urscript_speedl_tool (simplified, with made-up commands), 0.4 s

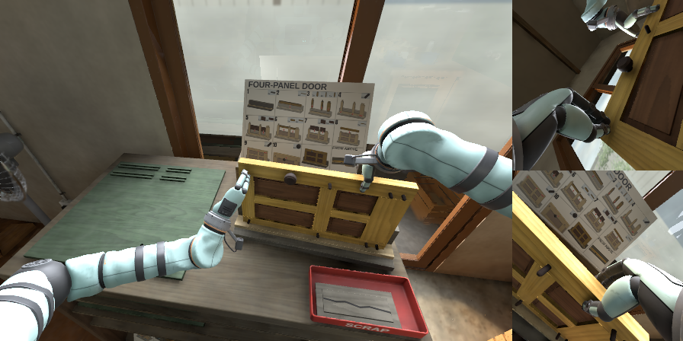R 251 365 401, 0 100 -1, 25 1 97, 16, tips 13 23 104, 21 52 105, 6 52 105. L -35 376 442, 24 -5 97, -41 90 15, 0, tips 14 -32 104, 21 -41 105, 5 -46 105. Base. Head 14 36. Camera 1460, -1 63 78, 100 1 0

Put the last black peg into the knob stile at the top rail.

right: speedl(in_tool([0.000, 0.000, 0.000, 0.00, 0.00, 0.00]), a=5)
right: rq_move(251)
right: set_thumb([0.000, 0.000, 0.000])
right: set_index([0.000, 0.000, 0.000])
right: set_middle([0.000, 0.000, 0.000])
left: speedl(in_tool([0.000, 0.001, 0.011, 0.00, 0.00, 0.00]), a=5)
left: rq_move(255)
left: set_thumb([0.000, 0.000, 0.000])
left: set_index([0.000, 0.000, 0.000])
left: set_middle([0.000, 0.000, 0.000])
set_base([0.000, 0.000, 0.000])
set_head([0.00, 0.00])
